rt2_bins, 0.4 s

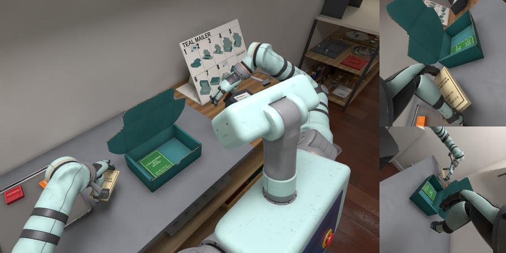R 444 -235 1044, 28 9 -96, 17 98 14, 36, tips 12 15 104, 17 64 105, 4 64 105. L 501 223 946, 5 2 -100, -61 79 -1, 81, tips 13 17 99, 18 -92 102, 4 -93 103. Base. Camera 23 332 1575, 52 -51 -68, -70 -71 0

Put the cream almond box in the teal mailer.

0 128 128 128 128 128 128 140 128 128 128 128 128 128 128 128 128 118 89 134 130 125 80 0 128 128 128 128 128 128 128 128 128 128 128 128
